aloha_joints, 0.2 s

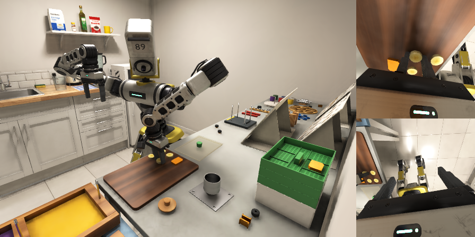R joints 122 37 -78 118 -51 104 -92, 281 -111 262, 0 0 -100, 0 -100 0, 110. L joints -34 130 19 139 -72 59 49, 250 253 28, -19 4 -98, -18 -98 0, 31. Torso joints 351. Base. Camera 809 716 486, -78 -52 -35, -55 83 0
[-0.595, 2.269, 0.338, 2.432, -1.255, 1.034, 0.859, 0.29, 2.133, 0.653, -1.360, 2.064, -0.897, 1.807, -1.598, 1.00, 0.351, 0.000, 0.000, 0.000]

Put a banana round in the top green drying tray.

[-0.570, 2.261, 0.340, 2.437, -1.236, 1.053, 0.850, 0.23, 2.133, 0.653, -1.360, 2.064, -0.897, 1.807, -1.598, 1.00, 0.351, 0.000, 0.000, 0.000]
